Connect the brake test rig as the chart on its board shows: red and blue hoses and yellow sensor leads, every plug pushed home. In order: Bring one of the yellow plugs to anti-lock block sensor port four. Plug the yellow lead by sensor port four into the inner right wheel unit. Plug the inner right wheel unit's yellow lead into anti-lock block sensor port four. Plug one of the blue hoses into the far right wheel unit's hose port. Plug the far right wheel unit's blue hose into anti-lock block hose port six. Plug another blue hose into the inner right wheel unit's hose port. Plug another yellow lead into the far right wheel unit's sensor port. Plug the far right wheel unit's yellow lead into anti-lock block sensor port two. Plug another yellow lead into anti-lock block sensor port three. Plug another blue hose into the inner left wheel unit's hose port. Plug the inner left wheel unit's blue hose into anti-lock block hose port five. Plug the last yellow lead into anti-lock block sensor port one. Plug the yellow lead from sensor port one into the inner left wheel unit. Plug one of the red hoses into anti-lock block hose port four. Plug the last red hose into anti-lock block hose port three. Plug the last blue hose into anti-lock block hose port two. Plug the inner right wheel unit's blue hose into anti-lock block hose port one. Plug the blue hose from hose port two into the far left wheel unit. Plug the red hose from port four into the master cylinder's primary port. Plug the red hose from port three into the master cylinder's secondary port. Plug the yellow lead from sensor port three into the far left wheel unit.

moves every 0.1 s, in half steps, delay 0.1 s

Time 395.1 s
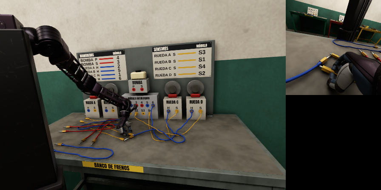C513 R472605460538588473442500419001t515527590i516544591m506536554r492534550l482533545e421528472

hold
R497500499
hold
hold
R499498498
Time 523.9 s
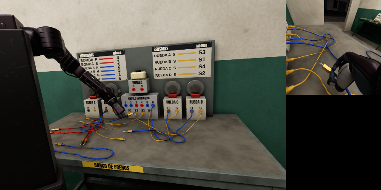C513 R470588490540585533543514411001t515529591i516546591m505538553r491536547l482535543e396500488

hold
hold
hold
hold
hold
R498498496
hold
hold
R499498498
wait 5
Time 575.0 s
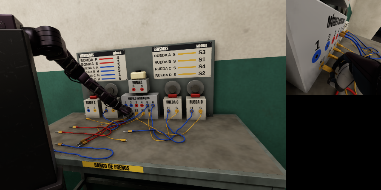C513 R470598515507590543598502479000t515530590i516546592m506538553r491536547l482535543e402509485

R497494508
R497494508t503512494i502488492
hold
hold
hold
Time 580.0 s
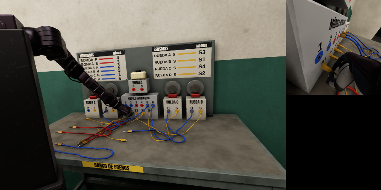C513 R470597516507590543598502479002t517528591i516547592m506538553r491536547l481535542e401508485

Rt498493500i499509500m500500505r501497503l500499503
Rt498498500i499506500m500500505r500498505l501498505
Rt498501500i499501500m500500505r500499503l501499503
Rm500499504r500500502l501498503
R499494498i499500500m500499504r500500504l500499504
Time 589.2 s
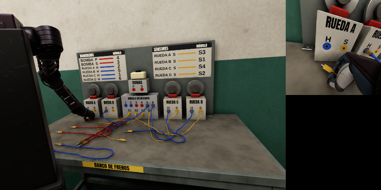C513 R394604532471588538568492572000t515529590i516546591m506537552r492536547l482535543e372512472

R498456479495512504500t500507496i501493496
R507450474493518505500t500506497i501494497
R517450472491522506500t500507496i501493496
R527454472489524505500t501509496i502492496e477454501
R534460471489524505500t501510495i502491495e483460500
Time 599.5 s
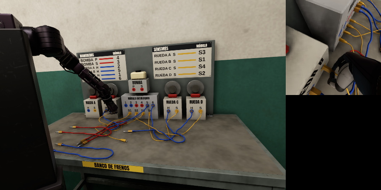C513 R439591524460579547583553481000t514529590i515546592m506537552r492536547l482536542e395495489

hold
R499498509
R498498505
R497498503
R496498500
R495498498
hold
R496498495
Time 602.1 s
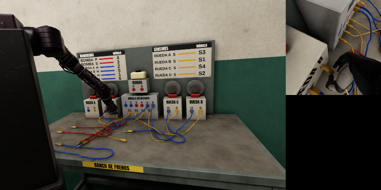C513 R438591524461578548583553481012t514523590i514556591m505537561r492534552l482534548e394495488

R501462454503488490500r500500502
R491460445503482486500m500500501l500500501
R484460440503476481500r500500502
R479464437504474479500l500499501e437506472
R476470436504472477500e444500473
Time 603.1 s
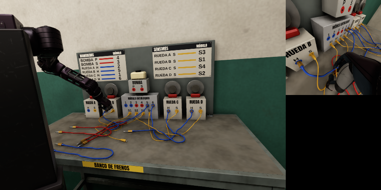C513 R433577501468586539595529514011t514523590i514556591m505537562r492534555l482533550e369496478

R499500498
hold
R497498497500498500500t500498500i500502500
R481500495501488497500e488504492
R465502493503476492500i500501500e478506483
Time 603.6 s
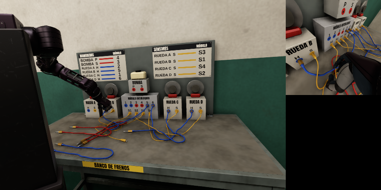C513 R433577500468587539595528516011t514523590i514556591m505537562r492534555l482533550e369497477

R446504494504468490500e472500479
R433506499505466491500e468490479
R424508505505466491500e468488479
R425510507505466491500e470486480
R431510504505466491500e477490481
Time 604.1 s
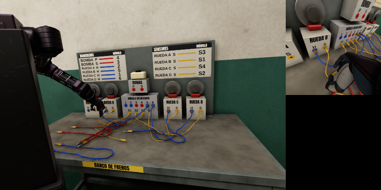C513 R420578500465588533589520540014t514521590i514558591m505537563r492534555l482533550e362496472

R436512502506466493500e483492485
R443514497506466493500e487500488
R448514495505466496500e492508490
R452516494506466498500e494512491
R454518493507466497500e500514494
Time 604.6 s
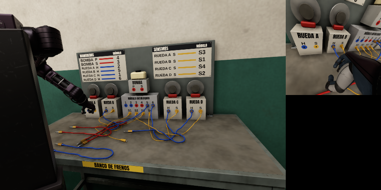C513 R405582501462589526574512566014t514521590i514558591m505537563r492534555l482533550e357495468

R457520489507466497500e502516495
R459522489507466497500e503518497
R461524488507466497500e504522494
R461528488506466498500e503526492
R462530487506466498500e505528491
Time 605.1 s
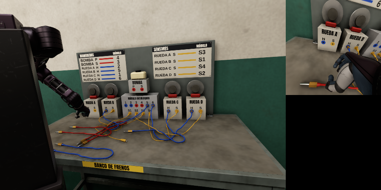C513 R394587499458589519552506585014t514521590i514558591m505537563r492534555l482533550e357499467

R467530488507468497500e506530493
R473524487506472498500e507524495
R480518489504480498500e505516496
R491508493502490499500
hold
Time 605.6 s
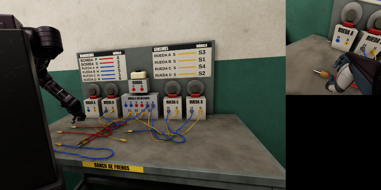C513 R386594496456589512528501596014t514521590i514558591m505537563r492534555l482533550e358505465

hold
R499500498
R497504499500498500500
R497508499
R497510499500498500500
R498510501501498502500
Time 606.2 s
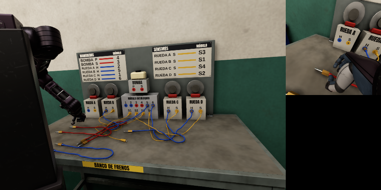C513 R386595496455589512526501596014t514521590i514558591m505537563r492534555l482533550e359506465

R498510501
R496510502
R496510502500498500500e509506505
R498510501e511506506
R499512503501498502500e510508504
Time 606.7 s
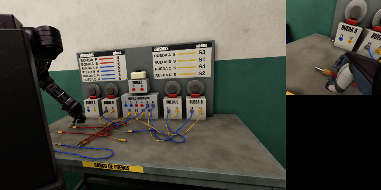C513 R385598497455588511525501597014t514521590i514558591m505537563r492534555l482533550e360508465

R496512502e510510503
R496510502500498500500
R496510502500498500500
R496510502
R497512499
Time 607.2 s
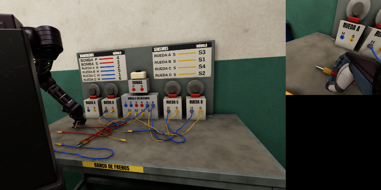C513 R385601498454588510523501597014t514521590i514558591m505537563r492534555l482533550e363510466

R499510498
R499510498
R499508498
R499506498
R499506498
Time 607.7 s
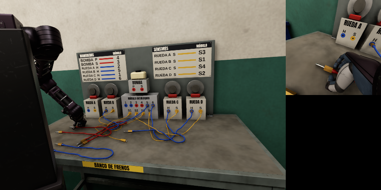C513 R385604498453588510523501597014t514521590i514558591m505537563r492534555l482533550e364512465

R499506498
hold
R499504498
R499504498
R499498498
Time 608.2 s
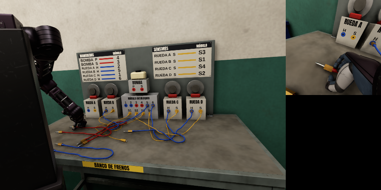C513 R385605498453588510523501597014t515521590i515557591m505537563r492534555l482533550e364513465

hold
Rt499500500
hold
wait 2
Rt500503500i500497500
R498500496t500505500i500495500
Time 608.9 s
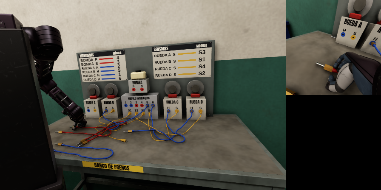C513 R385605498453588510523501597014t514521590i514557591m505537563r492534555l482533550e364513465

Rt501505500
Ri501495500
Ri500495500
Rt500501500i501495500
R499502498t500497500i501495500
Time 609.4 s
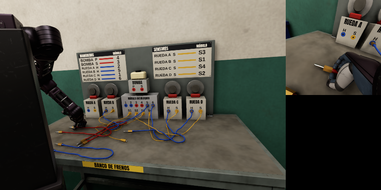C513 R385605498453588510523501597005t515526590i515551592m505537562r492534555l482533550e364513465

Rt500502499i501496498m500500499
Rt500508496i501492495m500500497r500500498l501501498
R497500499t501514494i502489493
Rt501512495m500500497r500500497
R498500501t501507497i501493497m500500497l500500498
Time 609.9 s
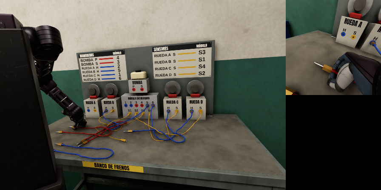C513 R385606498454588510523501597001t514528589i516546590m505537560r492534554l482533548e364514465

Rt501504499i501496499r500500498
R499502498m500500497r500500498l500500498
Rr500500498l500500498
Rt501506498i501494497m500500497r500500498
Rt501507497i501493496r500500498l500501498
Rt501509496i501491495m500500498r500500498
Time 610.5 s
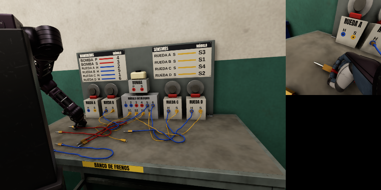C513 R385606498453588510523501597000t515529589i516546591m505537555r492534550l482534545e364514465

Rt501510495i502490494m500501498r500501498l500501498
Rt501511495i502489494
Rt501512494l500501499
Rt501513494i502489494r499501499
R499494498
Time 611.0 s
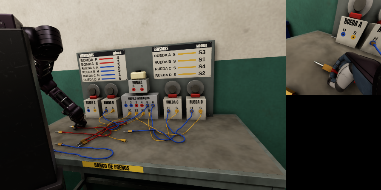C513 R385606498453588510523501597000t515529589i516546590m505538553r492534548l482535543e364514465

R499482498e497486508
R503464497t501509495i501491495r500501499e492474512
R512444493t501505498i500495498e491464515
R520436492500502500500i500494497e488460513
R527444491500510500500t501507498i499493497e490468508
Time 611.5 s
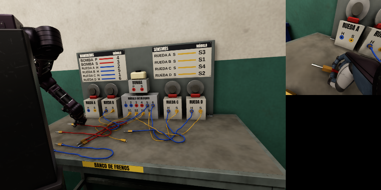C513 R386599497454588510523501597000t514530589i518546591m505538553r491536547l482535543e363509467

R532456487500520500500t502508497i501491495e490480502
R535464486500528500500e488486496
R537470485500530500500t501506498i500494497e487490494
R539472484500532500500e488492492
R541474483499532498500i499494496e491492493
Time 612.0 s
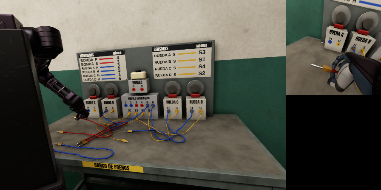C513 R394589495456588517537501593000t514529590i518546592m505538553r492536547l482535543e359503467

R544476482501532497500e493494494
R546478481501532497500e497498497
R548482480500532500500
R551484482500532500500e503502503
R553486483499532498500e503504503
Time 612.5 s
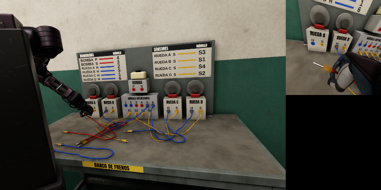C513 R406582491463588529564501577000t514529590i516546592m505538553r492536547l482535543e358502466

R553488483499532498500e506504504
R553490483499532498500e510504509
R555492482500532496500
R557494486502530495500
R559494487502530495500
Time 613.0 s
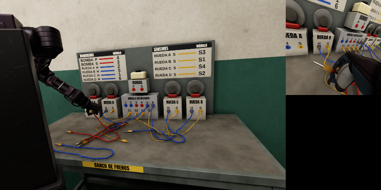C513 R420580487474589538583500557000t514529590i516546592m505538553r492536547l482535543e361503468

R566492488501530493500
R569492489501530493500e538500530
R572494492501530493500e549496536
R573494494502530495500t501504498i501497499e554494537
R575496493501530493500e555496536
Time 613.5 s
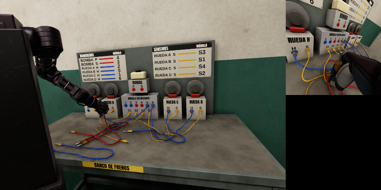C513 R438578484489589544594495533000t515533589i516542589m505538553r492536547l482535543e369504475

R574496492500530494500
R575496493500530496500i500497499
R574496496502530495500t500504499i500496499
R570498497501530493500e547496520
R567498501500530494500t500505498e547492520
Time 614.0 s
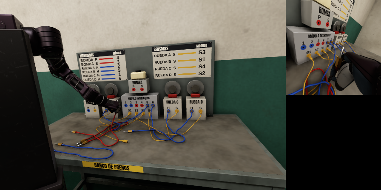C513 R457577484505589546599490508000t515533589i517541590m505538553r492536547l482535543e383503482

R569500506500528496500t500506498i500495498e551490520
R571504510498526496500e555494519
R572508514497522497500i500495497e560496515
R572512518496520500500t501508496i501493495e553506509
R568516524494520500500t501510495i501492494e548512502
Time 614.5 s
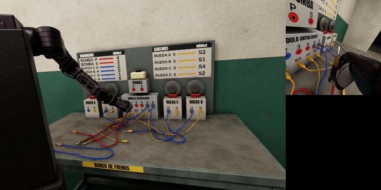C513 R476579486519589542598487484000t515534590i517540591m505538553r492536547l482535543e396502487

R561520534494520500500t502511494i502490493
R545516542496516500500t502510495i502491494
R530512548498512501500t502511493i502490492
R516508545t502513492i502489491
R507502534500502500500t502510494i502491493
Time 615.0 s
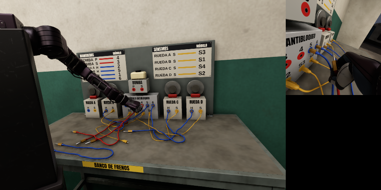C513 R489583495524590535595487471000t514534590i516540591m505538552r492536547l482535543e406504487

R502500516t501504498i500499498
Rm500500502r500500502l500499501
R499498498i501498498m500499504r500499503l501499502
Rt501506497i501495497m500499503
Rm500500501r499500500l501500500
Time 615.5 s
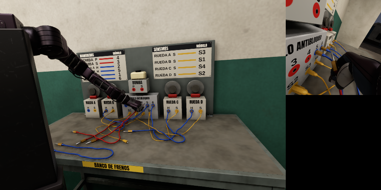C513 R491584500524590535594486470000t514535590i516541591m505537554r492535548l482535544e407505487

Rm500501498r500501498l500500499
Rt501505497i500496497e491514495
hold
Re488520492
Rt501507496i500494496e487518490
